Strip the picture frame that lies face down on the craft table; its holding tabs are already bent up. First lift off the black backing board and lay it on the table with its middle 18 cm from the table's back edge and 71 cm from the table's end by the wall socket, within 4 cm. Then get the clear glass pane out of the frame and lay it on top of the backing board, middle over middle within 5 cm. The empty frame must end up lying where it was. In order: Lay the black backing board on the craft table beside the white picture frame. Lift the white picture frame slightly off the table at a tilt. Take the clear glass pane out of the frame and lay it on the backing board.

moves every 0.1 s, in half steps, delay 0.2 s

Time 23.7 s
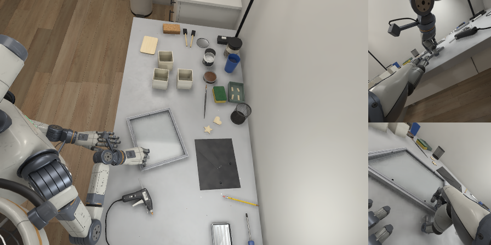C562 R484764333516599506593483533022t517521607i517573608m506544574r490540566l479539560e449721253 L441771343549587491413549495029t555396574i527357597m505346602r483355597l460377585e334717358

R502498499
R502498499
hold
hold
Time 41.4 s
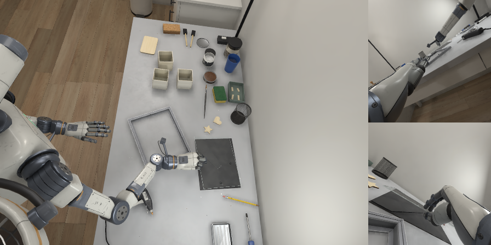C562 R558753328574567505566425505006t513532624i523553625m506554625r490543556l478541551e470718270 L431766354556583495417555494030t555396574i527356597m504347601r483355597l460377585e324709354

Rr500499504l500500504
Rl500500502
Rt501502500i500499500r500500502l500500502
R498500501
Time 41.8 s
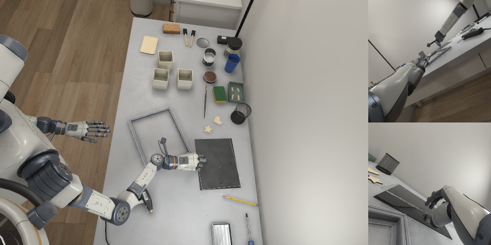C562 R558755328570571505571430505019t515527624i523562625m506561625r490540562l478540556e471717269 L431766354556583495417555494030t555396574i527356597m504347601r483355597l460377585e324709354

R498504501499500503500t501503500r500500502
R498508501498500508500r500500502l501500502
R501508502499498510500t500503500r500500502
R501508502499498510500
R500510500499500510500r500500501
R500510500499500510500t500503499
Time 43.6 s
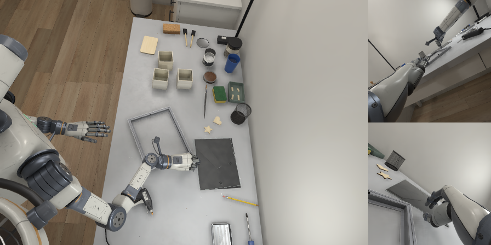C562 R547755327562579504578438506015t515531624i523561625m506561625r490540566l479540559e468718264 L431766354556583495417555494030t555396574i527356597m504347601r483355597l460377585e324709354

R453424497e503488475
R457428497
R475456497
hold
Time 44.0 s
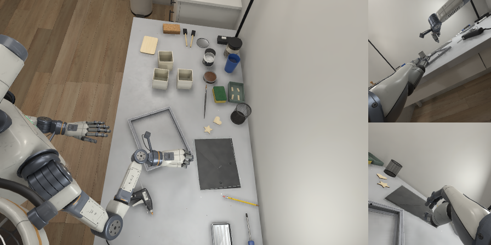C562 R537740327562579505578438506014t515533624i523561625m506561625r490540566l479540559e466716257 L431766354556583495417555494030t555396574i527356597m504347601r483355597l460377585e324709354

hold
hold
R471490500500498493500t500493500i501507500m500507500
R443478496502496484500t500481500i500518500m500518500
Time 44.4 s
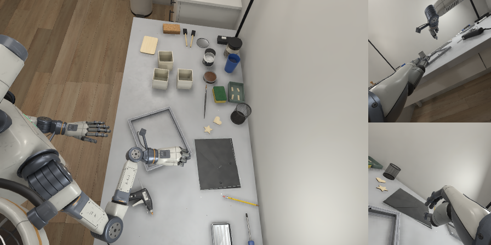C562 R533735326561579504579438506014t515533624i523561625m506561625r490540566l479540559e467715256 L431766354556583495417555494030t555396574i527356597m504347601r483355597l460377585e324709354

R432474494502494482500t500471500i500524501m500527500
R434476493502494482500t500468501i500534500m500531501
R434478493501496480500t500476499i500526499m500528499
R437478495502496482500t500484498m500517499e477500484
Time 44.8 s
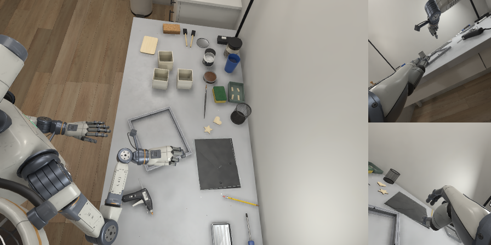C562 R524731326568573507573432507048t515515624i523578626m506579626r490540566l479540559e462716253 L431766354556583495417555494030t555396574i527356597m504347601r483355597l460377585e324709354

R463486498t500492498i500505498
R487496499501498497500
hold
hold
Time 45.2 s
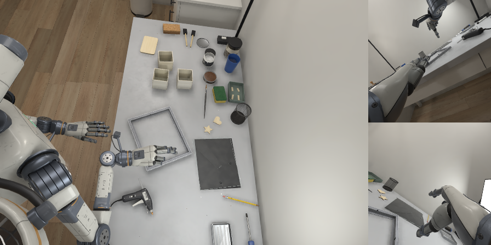C562 R512726325576564510564423508096t515489623i523601626m506606625r490540566l479540559e457716249 L431766354556583495417555494030t555396574i527356597m504347601r483355597l460377585e324709354

hold
hold
hold
hold
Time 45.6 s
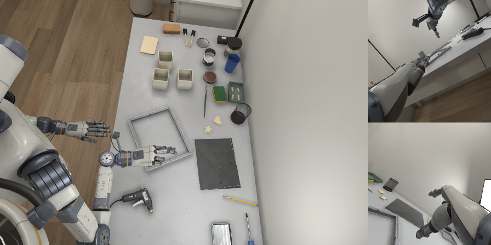C562 R512726325576564510564423509096t515488623i523601626m506606625r490540566l479540559e457716249 L431766354556583495417555494030t555396574i527356597m504347601r483355597l460377585e324709354

hold
hold
hold
hold
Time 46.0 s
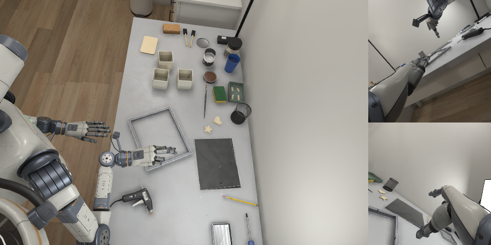C562 R512726325576564510564423509096t515488623i523601626m506606625r490540566l479540559e457716249 L431766354556583495417555494030t555396574i527356597m504347601r483355597l460377585e324709354

hold
hold
hold
hold
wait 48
done
